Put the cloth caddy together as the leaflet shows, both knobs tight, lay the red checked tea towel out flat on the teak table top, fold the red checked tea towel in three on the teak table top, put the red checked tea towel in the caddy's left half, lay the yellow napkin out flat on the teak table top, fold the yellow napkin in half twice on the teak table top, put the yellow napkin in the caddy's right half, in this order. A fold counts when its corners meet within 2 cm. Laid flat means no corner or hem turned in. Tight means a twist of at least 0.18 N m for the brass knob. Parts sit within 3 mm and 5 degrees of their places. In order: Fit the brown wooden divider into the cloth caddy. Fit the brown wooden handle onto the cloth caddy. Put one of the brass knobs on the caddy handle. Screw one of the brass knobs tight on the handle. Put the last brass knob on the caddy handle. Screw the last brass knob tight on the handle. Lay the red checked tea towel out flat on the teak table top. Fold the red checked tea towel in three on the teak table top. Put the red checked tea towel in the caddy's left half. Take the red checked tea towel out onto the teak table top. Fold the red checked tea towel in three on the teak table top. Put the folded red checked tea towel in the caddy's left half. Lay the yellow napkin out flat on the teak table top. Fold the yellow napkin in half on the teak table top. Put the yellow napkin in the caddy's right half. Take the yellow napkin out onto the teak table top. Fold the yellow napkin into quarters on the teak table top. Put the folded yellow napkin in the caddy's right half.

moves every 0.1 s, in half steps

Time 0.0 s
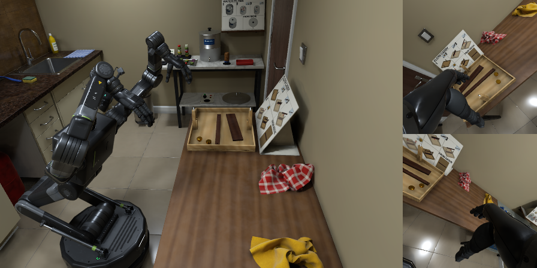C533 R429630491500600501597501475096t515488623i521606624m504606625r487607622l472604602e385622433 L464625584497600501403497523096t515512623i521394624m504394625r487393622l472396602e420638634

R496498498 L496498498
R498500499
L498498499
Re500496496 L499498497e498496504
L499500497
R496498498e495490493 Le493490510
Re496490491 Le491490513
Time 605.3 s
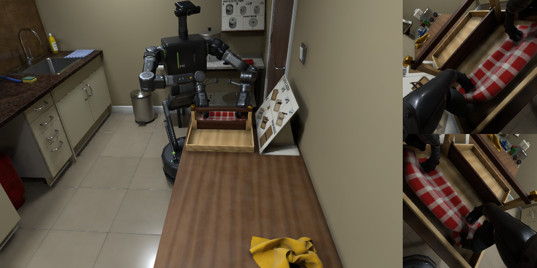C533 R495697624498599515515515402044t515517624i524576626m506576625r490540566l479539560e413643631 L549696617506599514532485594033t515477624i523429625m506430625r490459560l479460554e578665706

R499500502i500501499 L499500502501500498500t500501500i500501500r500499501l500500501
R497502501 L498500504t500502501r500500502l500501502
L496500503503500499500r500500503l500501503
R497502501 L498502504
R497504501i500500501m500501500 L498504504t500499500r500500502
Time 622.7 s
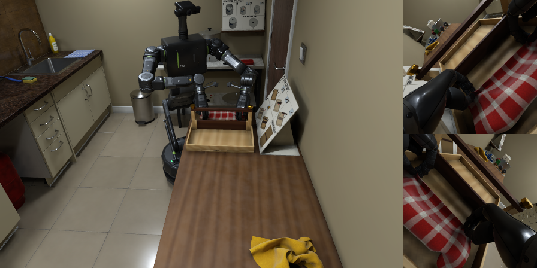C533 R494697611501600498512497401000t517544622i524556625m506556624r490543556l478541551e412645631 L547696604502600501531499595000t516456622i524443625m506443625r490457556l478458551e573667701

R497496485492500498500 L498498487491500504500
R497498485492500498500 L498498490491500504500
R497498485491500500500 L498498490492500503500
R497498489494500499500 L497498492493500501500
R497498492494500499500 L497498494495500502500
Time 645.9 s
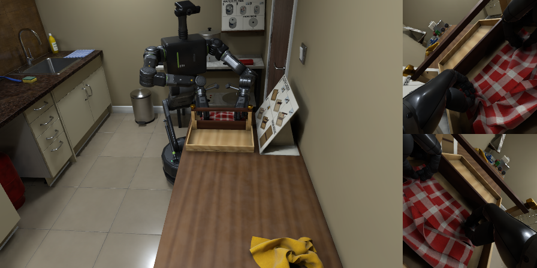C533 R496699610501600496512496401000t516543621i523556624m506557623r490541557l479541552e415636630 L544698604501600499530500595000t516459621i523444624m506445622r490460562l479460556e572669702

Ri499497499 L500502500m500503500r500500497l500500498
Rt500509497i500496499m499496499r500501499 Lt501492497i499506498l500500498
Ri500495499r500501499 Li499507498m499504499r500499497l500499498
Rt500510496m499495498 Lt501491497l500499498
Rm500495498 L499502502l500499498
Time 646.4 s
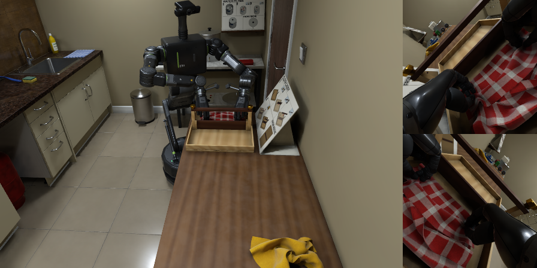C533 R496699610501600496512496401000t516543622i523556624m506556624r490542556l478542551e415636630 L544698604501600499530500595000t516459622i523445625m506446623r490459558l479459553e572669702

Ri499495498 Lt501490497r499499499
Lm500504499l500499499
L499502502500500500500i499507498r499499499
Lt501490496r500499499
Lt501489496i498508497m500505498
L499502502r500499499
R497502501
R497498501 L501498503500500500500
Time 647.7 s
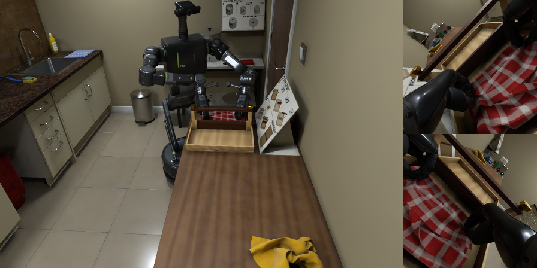C533 R495695610502600495512495401000t516543622i523556624m506556624r490542556l478542551e414634630 L545694604500600497531503595000t516459622i524446625m506447624r490457556l478458551e573668703

R498472508496500500500 L501470507495500502500
R499472506494500499500 L500472509495500502500
R501470507494500499500 L500472509495500502500
R498472508494500499500 L499472511494500503500
R498472508494500499500 L500472509494500503500
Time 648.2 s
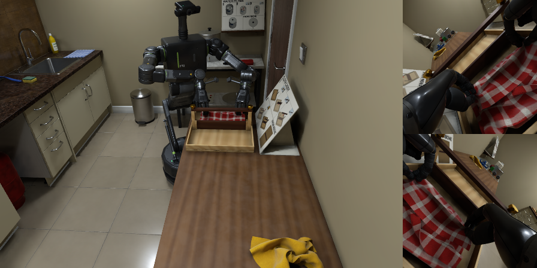C533 R495688611502599490512490401000t516543622i523556624m506556624r490542556l478542551e414631629 L546687606498600492530509595000t516459622i524446625m506447624r490457556l478458551e576667705

R498472508492500498500 L500472509494500503500
R496472507494500499500e503480499 L500472509495500502500
R495474509493500501500 L500472509493500501500
R497474510493500501500 L500472509493500501500
R499472511494500499500 L499472511495500502500
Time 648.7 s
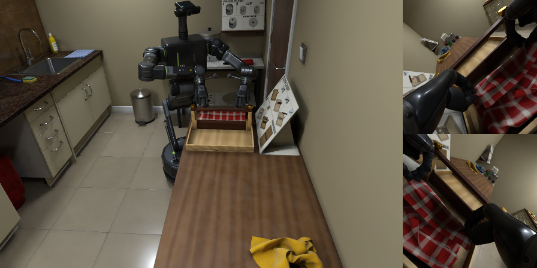C533 R495682613503599484512483402000t516543622i523556624m506556624r490542556l478542551e414627629 L546681608496599486530514594000t516459622i524446625m506447624r490457556l478458551e578667707

R501474512494500499500 L499476511495500502500
R499476511494500499500 L497478510495500502500
R498482508 L498482508496500503500
R499486506498500499500 L498486508497502501500
hold
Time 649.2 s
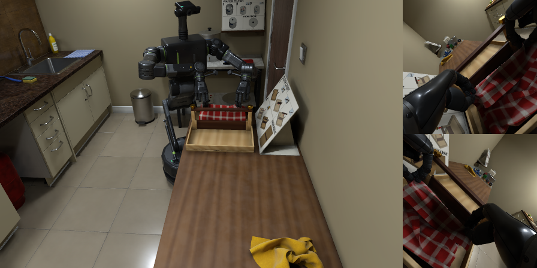C533 R496677614503598480512480403000t516543622i523556624m506556624r490542556l478542551e415625629 L546677610495598483530518594000t515459622i524446625m506447624r490457556l478458551e579667709

hold
R497498501
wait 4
R497490501498500499500 L497490501497498501500
R497482501496500500500 L498480504
R498470504494500499500 L498470504495500502500
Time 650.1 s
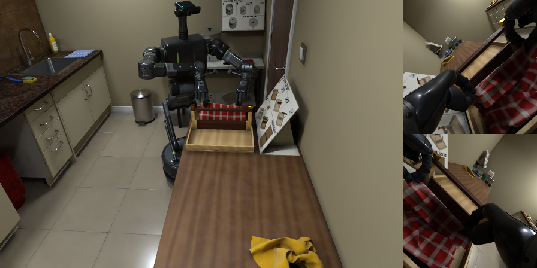C533 R495675614503598479512478403000t516543622i523556624m506556624r490542556l478542551e415624629 L546675610494598481530519593000t515459622i524446625m506447624r490457556l478458551e580666710

R499462506492500498500 L498460504492500503500
R498456508489500499500 L500454504491500504500
R498452508489500499500e505470503 L499450506491500504500
R499450506489500499500 L499448506490500502500
R497450505489500499500 L499448506490500502500
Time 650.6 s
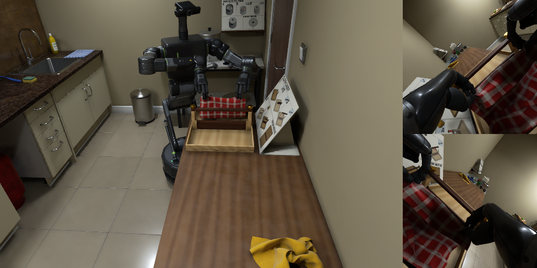C533 R496664615505595470511470405000t516543622i523556624m506556624r490542556l478542551e416619630 L546663610492596474529528592000t515459622i524446625m506447624r490457556l478458551e581664710

R497450505489500499500 L501448507489500503500
R496450507489500499500 L498448508489500503500
R498448508489500499500 L496446507489500503500
R497450510489500499500e503468506 L496450507491500504500
R497450510490500497500 L497450505491500504500
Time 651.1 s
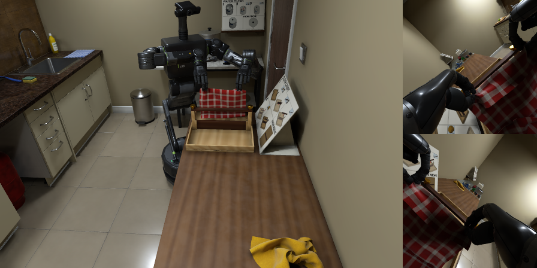C533 R496652617506592462511461408000t516543622i523556624m506556624r490542556l478542551e417612631 L546651612489593465528536589000t515459622i524446625m506447624r490457556l478458551e583662710

R497450510490500497500 L497452505489500503500
R498448508489500499500e503458511 L497450505489500503500e500496500
R498448508488500498500e502442517 L498448508489500503500e504484500
R498450508488500498500e502434522 L496448507489500503500
R498452508489500499500e501440523 L496448507489500503500
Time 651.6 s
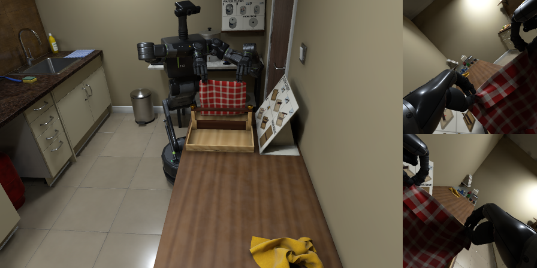C533 R496640618507588453510452413000t516543622i523556624m506556624r490542556l478542551e417601634 L546639613486589457527545585000t515459622i524446625m506447624r490457556l478458551e584658710

R498450508489500499500 L496448507489500503500
R498452508489500499500e502452522 L498450508489500503500
R499450506488500498500e502444526 L501448507489500503500
R498450508488500498500 L502448510489500503500
R498452508489500499500 L501452512489500503500
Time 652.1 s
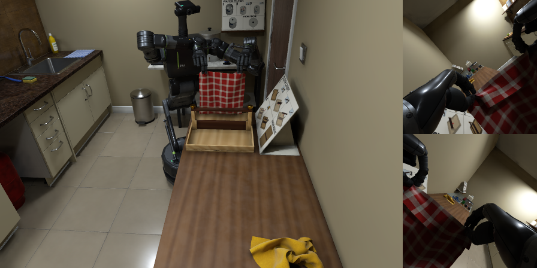C533 R496628619508583445510444418000t516543622i523556624m506556624r490542556l478542551e417588640 L547626614483584449525554581000t515459622i524446625m506447624r490457556l478458551e585655710

R496450507489500499500e498472517 L498450508489500503500
R496450507489500499500e495460527 L496450507489500503500
R495450509488500498500e496452534 L498450508489500503500
R496450512488500498500 L499450511489500503500
R498448512489500499500 L500448513489500503500
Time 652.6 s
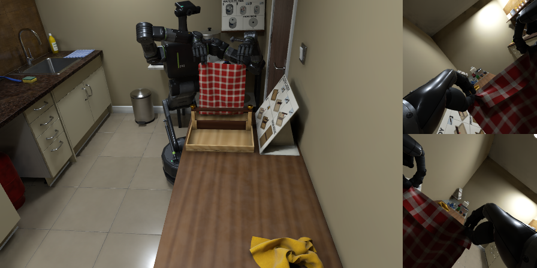C533 R496615621509577437509436424000t516543622i523556624m506556624r490542556l478542551e416579646 L547614616481579442523562575000t515459622i524446625m506447624r490457556l478458551e585653708

R498450512491500500500 L498450512489500503500
R498450512492500498500e497476519 L498452512492500503500
R498450512490500497500 L498452512492500503500
R497452514490500497500e498466530 L499450515492500503500
R499452515489500499500e498460539 L499450515492500503500
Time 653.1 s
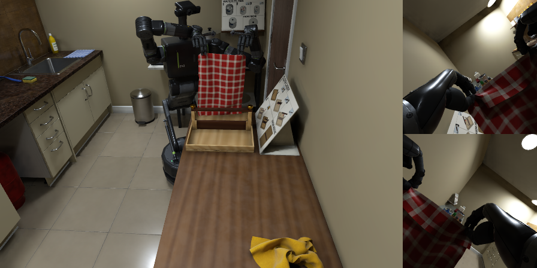C533 R496603623510572431508430429000t516543622i523556624m506556624r490542556l478542551e416573651 L547602619479574436522568570000t515459622i524446625m506447624r490457556l478458551e586649707

R499450515491500500500 L499450515492500503500
R498452517491500500500 L498452517489500503500
R498454517492500498500e498480521 L498452517489500503500
R498456517492500498500 L500456518492500503500
R500460518492500498500 L500460518493500501500
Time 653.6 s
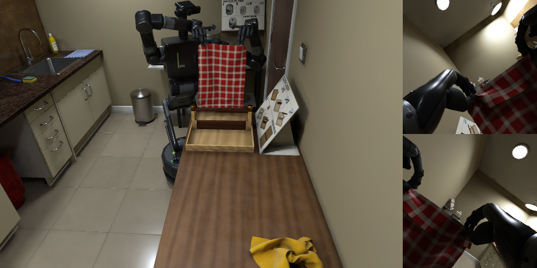C533 R497592627510566426508425434000t516543622i523556624m506556624r490542556l478542551e415566658 L547591623477568431520573565000t515459622i524446625m506447624r490457556l478458551e586645706

R499468515494500499500 L501468516495500502500
R499476511496500500500 L499476511495500502500
R497486505 L499486506
R496494503498500499500
hold
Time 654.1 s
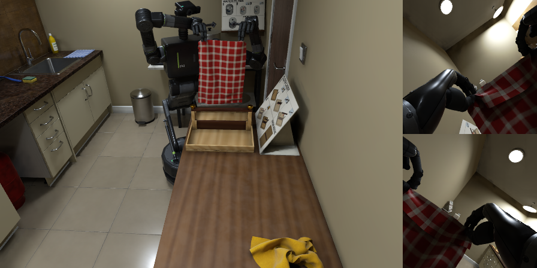C533 R497588629510564424508423436000t516543622i523556624m506556624r490542556l478542551e415565660 L548587624477566429519575563000t515459622i524446625m506447624r490457556l478458551e587643706

hold
hold
hold
hold
L495498502
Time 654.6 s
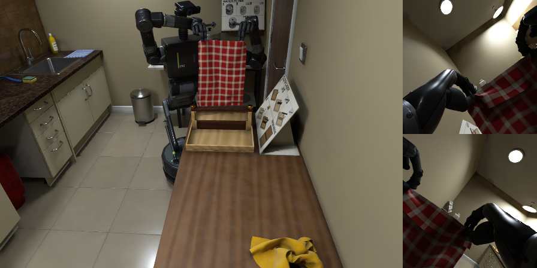C533 R497588629510564424507423436000t516543622i523556624m506556624r490542556l478542551e415565660 L548587624477566429519575563000t515459622i524446625m506447624r490457556l478458551e587643706

hold
hold
Rt501510496
hold
hold
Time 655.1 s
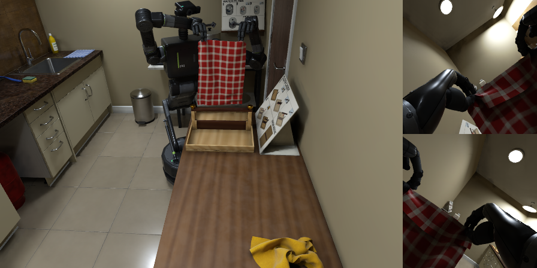C533 R497588629511564424507423436000t516543622i523556624m506556624r490542556l478542551e415565660 L548587624477566429519575563000t515459622i524446625m506447624r490457556l478458551e587643706

hold
hold
hold
hold
hold
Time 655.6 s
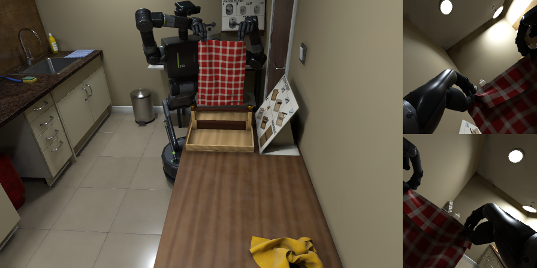C533 R497588629511564424507423436000t516543622i523556624m506556624r490543556l478542551e415565660 L548587624477566429519575563000t515459622i524446625m506447624r490457556l478458551e587643706

hold
hold
hold
hold
hold
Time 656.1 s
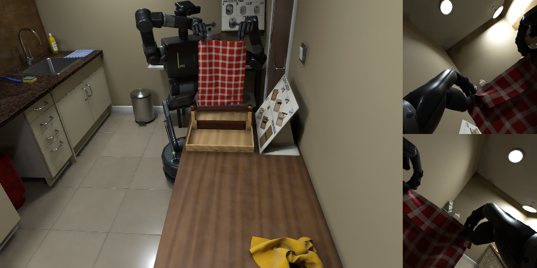C533 R497588629511564424507423436000t516543622i523556624m506556624r490542556l478542551e415565660 L548587624477566429519575563000t515459622i524446625m506447624r490457556l478458551e587643706

hold
hold
hold
hold
hold
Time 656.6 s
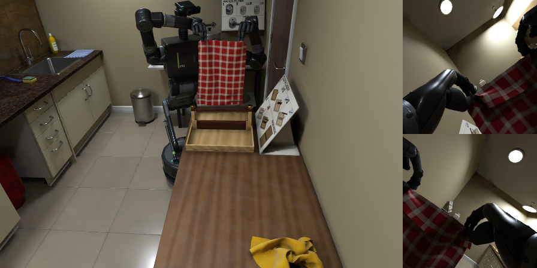C533 R497588629511564424507423436000t516543622i523556624m506556624r490542556l478542551e415565660 L548587624477566429519575563000t515459622i524446625m506447624r490457556l478458551e587643706

hold
hold
hold
hold
hold
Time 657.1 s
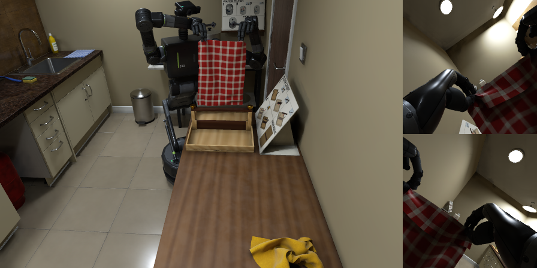C533 R497588629511564424507423436000t516543622i523556624m506556624r490542556l478542551e415565660 L548587624477566429519575563000t515459622i524446625m506447624r490457556l478458551e587643706

hold
hold
hold
hold
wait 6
Re506516480
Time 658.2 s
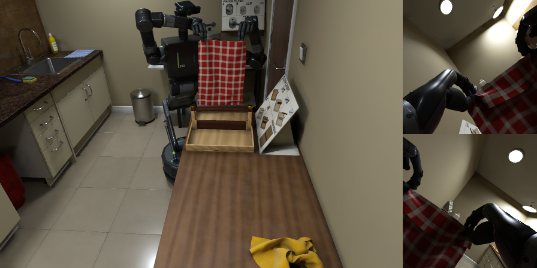C533 R497588629510564424507423436000t516543622i523556624m506556624r490543556l478542551e415565660 L548587624477566429519575563000t515459622i524446625m506447624r490457556l478458551e587643706

Re511536458
Re516550447
Re520554449
R497498501e522556453
Re519546463
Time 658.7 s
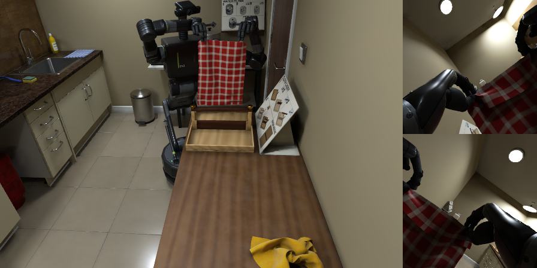C533 R497588629511564424507424436000t516543622i523556624m506556624r490543556l478542551e419576649 L548587624477566429519575563000t515459622i524446625m506447624r490457556l478458551e587643706

hold
hold
hold
hold
hold
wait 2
